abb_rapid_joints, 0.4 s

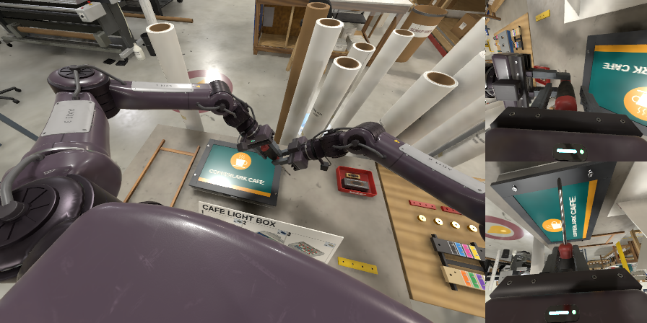R joints 74 35 -90 92 -46 15 53, 488 42 1106, -6 71 -71, -100 -8 0, 27. L joints 87 52 -102 105 -42 16 151, 488 65 1125, 5 -65 -76, -6 75 -66, 55. Torso joints 929. Base. Head 23 57. Camera 122 28 1626, 49 21 -84, 39 -92 0
T_ROB_R: MoveAbsJ [74.4,34.7,-89.8,92.2,-46.4,15.3,52.7], vmax, fine, tool0;
T_ROB_R: g_MoveTo 26.6;
T_ROB_L: MoveAbsJ [86.7,52.0,-101.7,105.0,-41.5,16.0,150.5], vmax, fine, tool0;
T_ROB_L: g_MoveTo 55.4;
Set_torso [928.7];
Set_base [0.0,0.0,0.0];
Set_head [22.9,57.3];

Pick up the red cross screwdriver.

T_ROB_R: g_MoveTo 0.0;
T_ROB_L: MoveAbsJ [86.3,51.9,-101.7,105.0,-41.3,15.7,150.6], vmax, fine, tool0;
T_ROB_L: g_MoveTo 15.4;
